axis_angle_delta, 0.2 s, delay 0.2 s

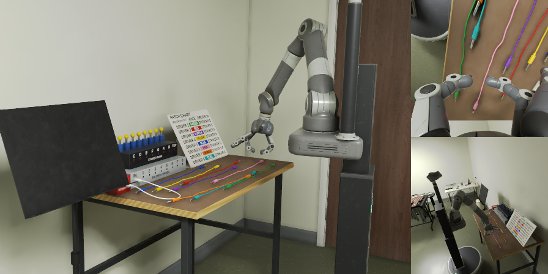R 407 -300 92, 17 3 -99, 98 9 17, 25, tips 0 -25 158, 30 124 157, 0 23 160, -30 123 159. Base. Camera -202 1986 545, 36 -92 -16, -93 -37 1

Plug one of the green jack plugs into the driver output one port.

position: -5.4 -8.2 -2.6; rotation: -0.02 0.31 -0.95 17.8; gripper: 2.5; thumb: 0.0 0.0 0.0; index: 0.0 0.0 0.1; middle: 0.0 0.0 0.0; ring: 0.0 0.2 -0.2
base: 0.0 0.0 0.0
